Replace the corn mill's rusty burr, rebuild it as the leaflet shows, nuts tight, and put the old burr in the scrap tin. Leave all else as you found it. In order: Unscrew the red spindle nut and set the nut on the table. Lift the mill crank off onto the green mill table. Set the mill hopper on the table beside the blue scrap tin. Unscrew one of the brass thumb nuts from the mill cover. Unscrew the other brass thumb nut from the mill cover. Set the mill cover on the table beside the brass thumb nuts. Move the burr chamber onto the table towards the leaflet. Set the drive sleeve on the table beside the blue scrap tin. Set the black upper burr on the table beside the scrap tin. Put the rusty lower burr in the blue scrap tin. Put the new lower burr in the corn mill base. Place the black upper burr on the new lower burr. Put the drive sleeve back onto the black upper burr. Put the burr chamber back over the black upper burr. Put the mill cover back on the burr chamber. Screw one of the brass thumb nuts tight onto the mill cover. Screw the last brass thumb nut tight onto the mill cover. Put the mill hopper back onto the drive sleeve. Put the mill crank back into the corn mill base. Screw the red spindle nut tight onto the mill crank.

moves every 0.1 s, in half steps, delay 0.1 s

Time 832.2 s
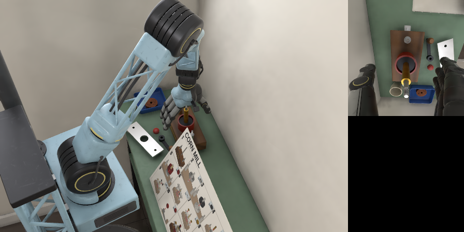C551 R507840530499600501405499468152t500407676i530594677m500590678r470590678e496675464

R497476500500496500500t500506500i500491501m500495500r500495500
R486456502500492500500t500509500i500491500m500492500r500492500
R462446505500488500500t500510500i500490500m500490500r500490500
R436454506500482500500t500510499i500490499m500490499r500490499
R415478508498478499500t500508499i500490499m500490499r500490499
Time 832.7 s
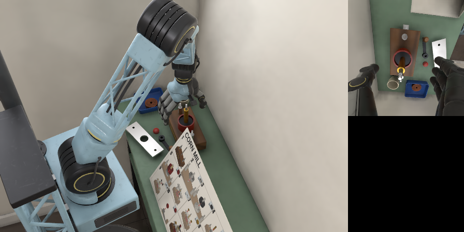C551 R499830530499600501408500460134t500420676i530577678m500577679r470577678e490669459

R404504507498476499500t500507500i500490500m500490500r500490500
R399522506499474502500t500506500i500490500m500490500r500490500
R400532502499474502500t500507500i500489500m500489500r500489500
R404538497500478500500t500508500i500489500m500489500r500489500
R405544495500480500500t500508500i500489500m500489500r500489500
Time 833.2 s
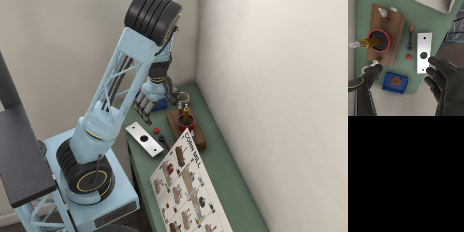C551 R475835531500600500419500441108t500430676i530561678m500561678r470561678e482669469

R410550494500486500500t500509500i500489500m500489500r500489500e485518561
R420556491500490500500t500509500i500489500m500489500r500489500e499528563
R436558493t500510499i500495500m500495500r500495500
R453558493t500510499i500495500m500495500r500495500
R475548497t500510500
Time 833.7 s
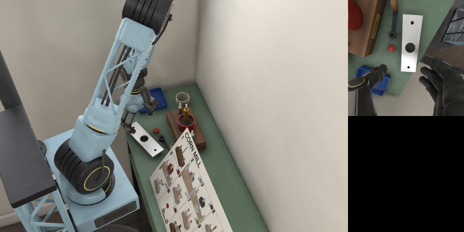C551 R457848530501600500424500435084t500441676i530549678m500549678r470549678e479674483

R492534497t500504500i500500501m500499500r500499500
R500516497t500504500i500496500m500496500r500496500
Rt500501500i500499500m500499500r500499500
Rt500505500
R500500500t500506500i500497500m500497500r500497500
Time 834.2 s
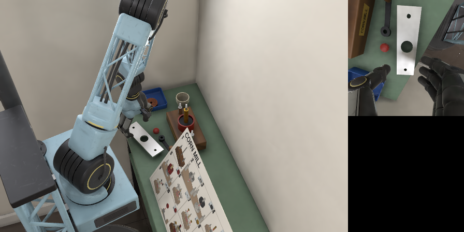C551 R455854529500600500424500435073t500448676i530545678m500545678r470545678e476677492

R500506500t500501500i500501500m500501500r500501500
R500524500t500501500i500499500m500500499r500499500
R502542501t500501500i500501500m500501500r500501500
R502548501m500501500r500501500
R500538500
